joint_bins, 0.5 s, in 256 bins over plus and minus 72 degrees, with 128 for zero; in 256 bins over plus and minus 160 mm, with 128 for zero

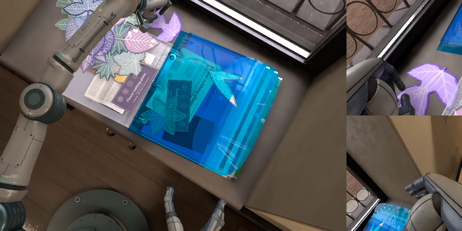R joints 144 38 71 127 40 76 -30, 503 40 1085, 57 73 -38, 77 -63 -7, 93, tips 15 -10 122, 21 103 119, 4 105 123, -13 105 119, -28 101 98. L joints 90 52 95 27 -68 -66 3, 674 589 817, 0 1 -100, -98 -21 0, 0, tips 18 -35 104, 19 -57 103, 7 -36 86, -9 -32 79, -18 -32 70. Torso joints 642. Camera 474 90 1821, 9 18 -98, 89 -45 0

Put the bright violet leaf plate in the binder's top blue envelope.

128 128 128 128 128 128 128 255 128 128 128 128 128 128 128 128 128 128 128 128 128 128 128 125 133 129 136 130 132 124 24 128 135 128 126 118 130 128 128 128 128 128 128 128 128 128 128
